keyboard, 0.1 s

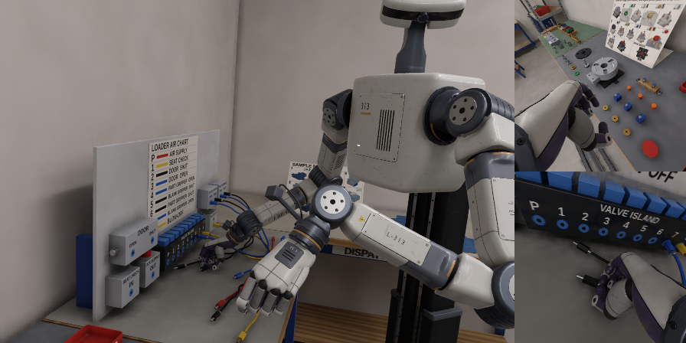R -135 581 1350, -20 93 -30, -84 0 55, 0, tips 18 39 103, 19 54 104, 6 44 71, -10 40 63, -21 39 56. L 15 346 654, -30 93 18, 52 0 86, 18, tips 17 -24 106, 17 -70 107, 6 -44 74, -10 -40 66, -22 -39 60. Base. Camera 574, 1 16 99, 100 -7 0

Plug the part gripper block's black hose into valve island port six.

R> thumb -1 -2 2 index -1 2 4 ring 0 0 -1 little 0 0 -1
